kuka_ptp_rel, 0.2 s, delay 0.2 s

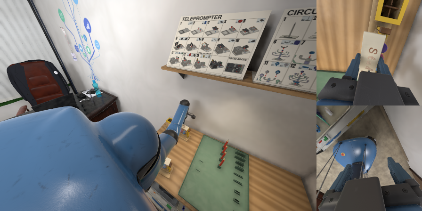R joints 0 -33 141 0 -109 0, 227 -215 848, 0 0 -100, 0 -100 0, 94. L joints 34 47 56 0 -104 76, 585 556 928, 0 0 -100, 94 34 0, 45. Torso joints 667. Base. Head 60 35. Camera 74 76 1610, 41 71 -57, 87 -50 0

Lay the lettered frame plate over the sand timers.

R: PTP_REL {A1 0.06, A2 -0.06, A3 0.04, A4 0.01, A5 0.04, A6 -0.05}
L: PTP_REL {A1 -0.19, A2 2.13, A3 -4.50, A4 0.00, A5 2.39, A6 0.19}
L: GRIP(35.0)
